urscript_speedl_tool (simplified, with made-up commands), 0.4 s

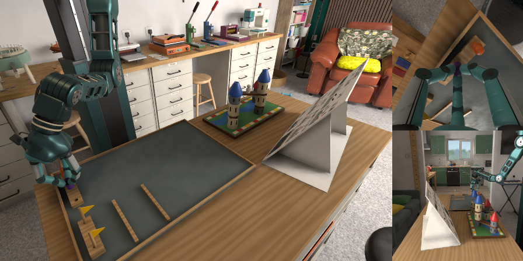R -354 418 401, 0 100 1, 67 -1 74, 9, tips 0 -13 152, 12 7 152, -11 6 152. Base. Camera 470, -1 56 83, 100 2 0

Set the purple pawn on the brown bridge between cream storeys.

speedl(in_tool([-0.003, 0.016, -0.057, 0.02, -0.01, -0.02]), a=5)
rq_move(255)
set_thumb([0.000, 0.000, 0.000])
set_index([0.000, 0.000, 0.000])
set_middle([0.000, 0.000, 0.000])
set_base([0.000, 0.000, 0.000])
